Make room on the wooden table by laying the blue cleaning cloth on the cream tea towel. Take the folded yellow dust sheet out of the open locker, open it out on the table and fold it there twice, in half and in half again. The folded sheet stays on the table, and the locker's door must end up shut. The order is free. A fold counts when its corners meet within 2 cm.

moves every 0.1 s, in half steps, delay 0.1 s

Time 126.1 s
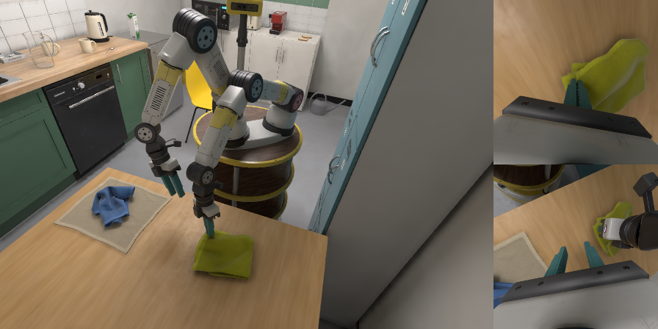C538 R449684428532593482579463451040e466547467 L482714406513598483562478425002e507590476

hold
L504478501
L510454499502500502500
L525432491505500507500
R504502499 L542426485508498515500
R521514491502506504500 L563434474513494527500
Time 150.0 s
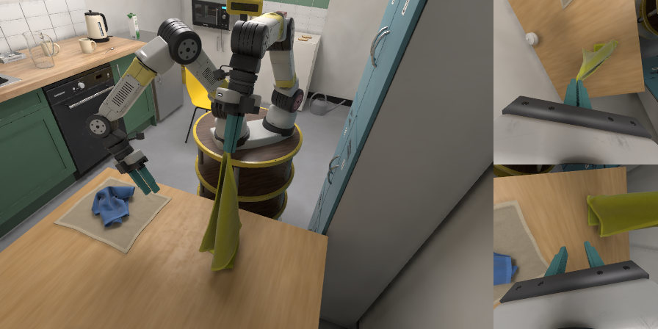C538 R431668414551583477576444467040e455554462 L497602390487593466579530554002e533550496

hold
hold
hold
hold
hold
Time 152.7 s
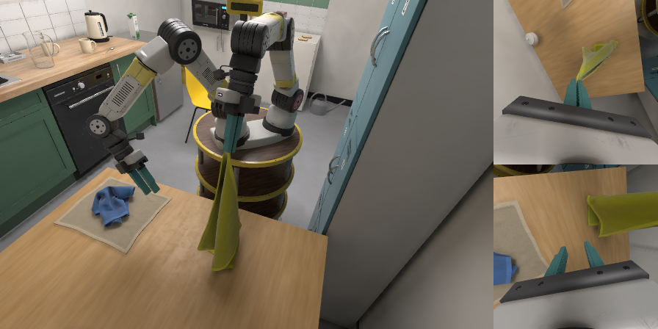C538 R431668414551583477576444467040e455554462 L497602390487593466579530554002e533550496

R516504482485478496500
R525508473477466495500
R530510464471458494503
R533510459467450492500e477542465
R533512457465448492504e477548461
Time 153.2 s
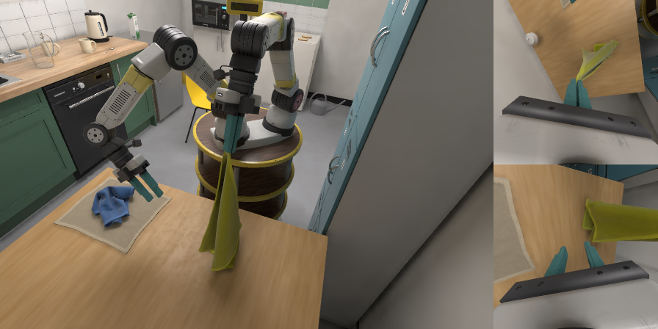C538 R436670407560577478578438494040e451559458 L497602390487593466579530553002e533550496

R535512457463448493500
R535512459463448493500
R535512459465448492500
R535512459465448490500
R533512459465450490500
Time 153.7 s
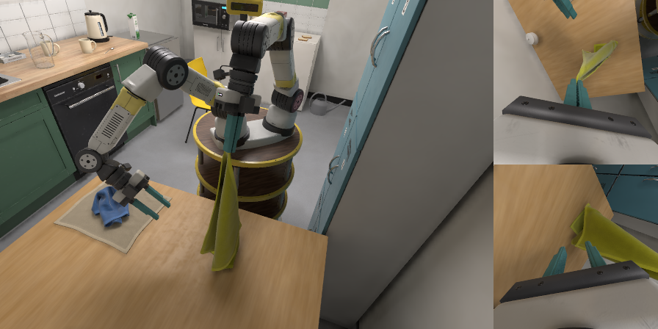C538 R445674395574566488562441552044e445572449 L497602390487593466579530553002e533550497

R531514462465450492503
R533514461465448492500
R531514462465448492505
R531514462465450492500
R534514465465450492500
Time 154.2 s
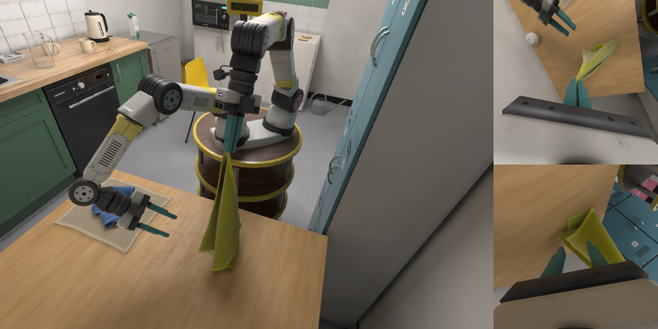C538 R455678383581558509516464592049e442593437 L497602390487593466579530553002e533550497

R537518473467452492500
R540522479469456494500
R551532487473462495500
R562540496477468495500e535532471
R563540504483476496500
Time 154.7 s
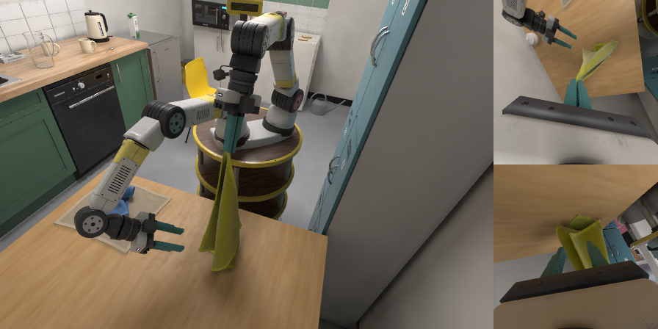C538 R466686376577558526474492596049e448605429 L497602390487593466579530554002e533550497

R556534509488482498500
R544530513492490499500
R538526513
R534524514
R530520514500500500478
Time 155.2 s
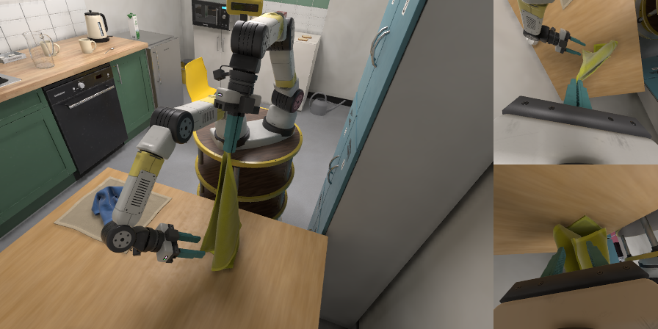C538 R478694378575559530463500593049e452605427 L497602390487593466579530554002e533550497

R519512510
R509504505500500500460
R504500503500500500460
R505500505500500500469
hold
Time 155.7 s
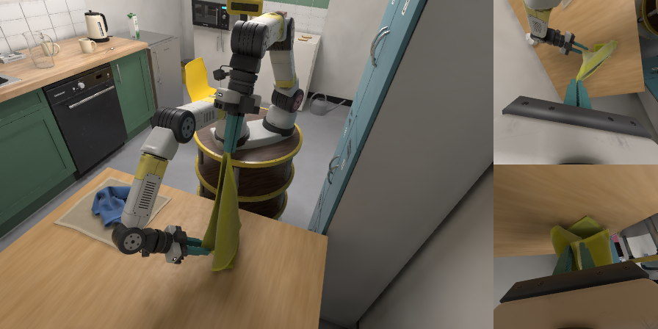C538 R483698380575558530463500593003e454605427 L497602390487593466579530554002e533550497

R502498504
R502498502
hold
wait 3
R484480498495506507500 L505500489497496504500
R463462491490514513500 L508502471493492507500
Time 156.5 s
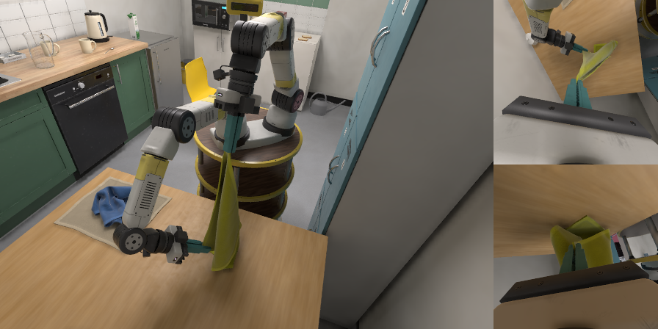C538 R483698380575559530464500593003e453602427 L497602389487593466579531554002e533550496

R439440482486520520500 L515506456489490511500
R425428477485526524500 L517506441486486514500
R414418475481530529500 L521508427482484516500
R410412471479530529500e508410549 L522510419478482519500
R409408469479530529500 L523510412478480521500
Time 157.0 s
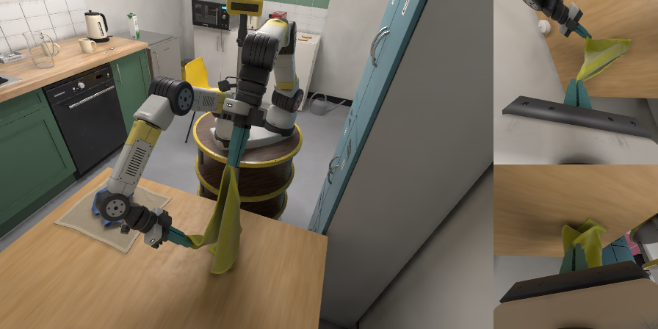C538 R467682374566574507482507598003e451583437 L501604375482588455569544558002e535553492

R415406466479530529500 L521512411478480521500
R419402462480532531500 L521514411476480519500
R424398457480534531500 L521514413478480519500
R432394454478534533500 L517516413478482519500
R437392450478534533500 L515518413478482519500
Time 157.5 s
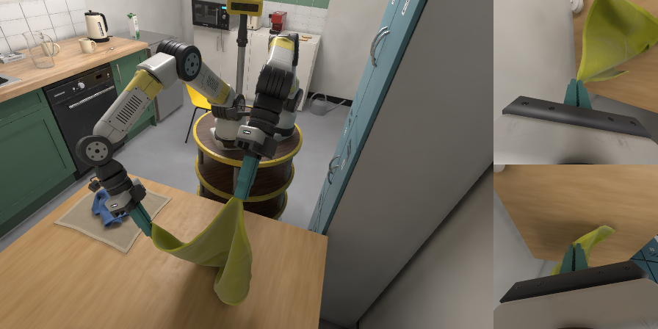C538 R443656364541588475507524597003e457562451 L506608351477574436548565558002e537561482

R443388447478534533500 L515518415478482519500
R447388444478532531500 L514518418480482519500
R453392448478530531500 L513516428484484516500
R458402453479528529500 L511512440485488512500
R467420464485524522500 L509508457487490510500
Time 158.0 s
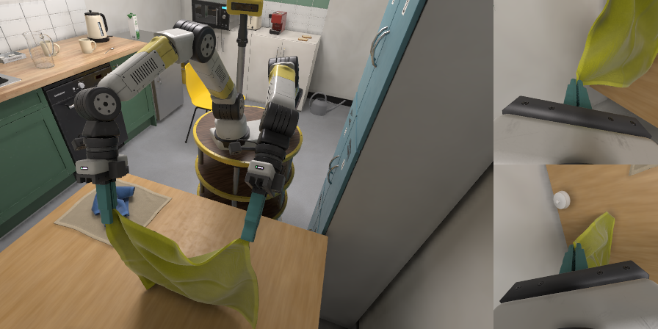C538 R427625347499586449525550583003e469551460 L510614326479557421526581552002e538579467

R479444476488516516500 L504506471491494507500
R489470489493508509500 L502502488495496505500
hold
hold
hold
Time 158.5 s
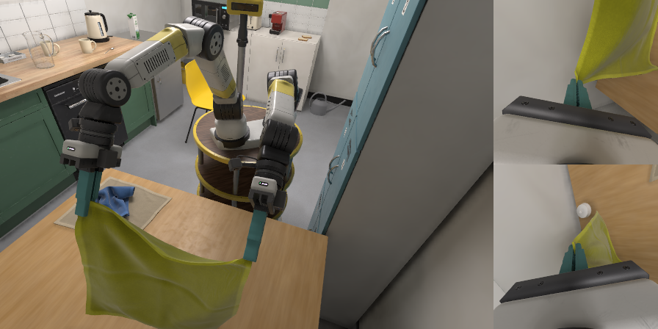C538 R422615342486582444528557577003e472550459 L511616320480552417520585548002e538583465

hold
hold
hold
L502496504
hold
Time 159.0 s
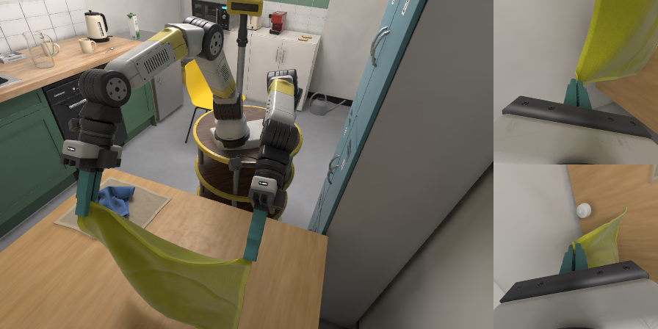C538 R422615342486582444528557577003e472550459 L511616320480552417520585548002e538583465

hold
hold
hold
hold
hold
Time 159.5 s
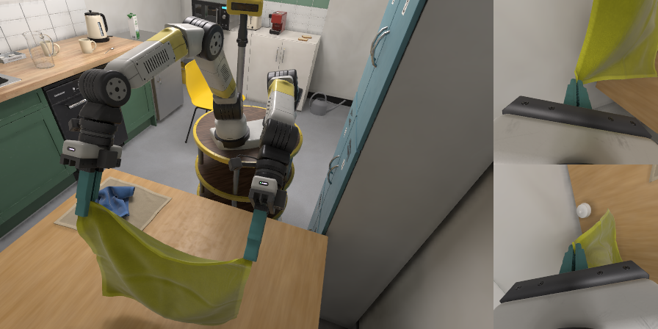C538 R422615342486582444528557577003e472550459 L511615320480552417520585548002e538583464

hold
hold
hold
hold
hold
